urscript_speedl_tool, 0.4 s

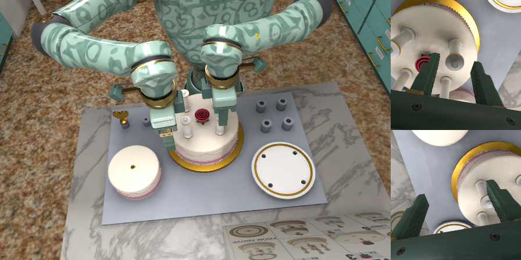R -99 571 365, 0 100 0, -16 0 99, 80. L 27 594 424, 0 100 -1, 8 -1 -100, 44. Base. Camera 784, -5 84 53, 100 6 0

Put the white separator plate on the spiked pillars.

speedl(in_tool([-0.202, -0.075, 0.021, 0.00, 0.00, 0.00]), a=5) # right
rq_move(70) # right
speedl(in_tool([0.187, 0.064, -0.029, 0.01, 0.01, -0.06]), a=5) # left
rq_move(154) # left
set_base([0.000, 0.000, 0.000])
